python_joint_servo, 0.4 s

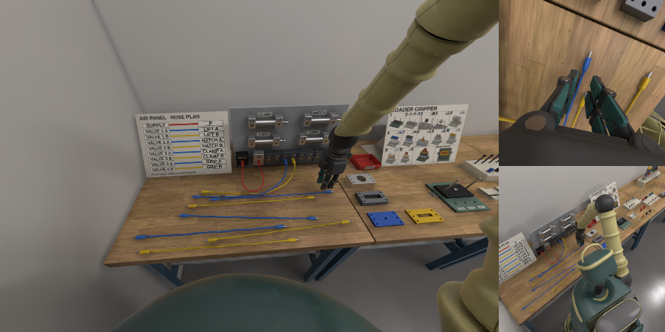R joints 147 3 -2 121 -10 -26 83, 632 -268 75, 1 -5 -100, -98 -22 0, 24. Torso joints 555. Head 6 43. Camera 133 8 609, 73 7 -68, 10 -100 0
arm.servo_j([2.568, 0.052, -0.039, 2.104, -0.175, -0.454, 1.447])
arm.gripper.move(0.024)
torso.move(0.555)
head.move(0.099, 0.751)

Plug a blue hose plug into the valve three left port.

arm.servo_j([2.565, 0.055, -0.047, 2.109, -0.172, -0.446, 1.480])
head.move(0.096, 0.749)
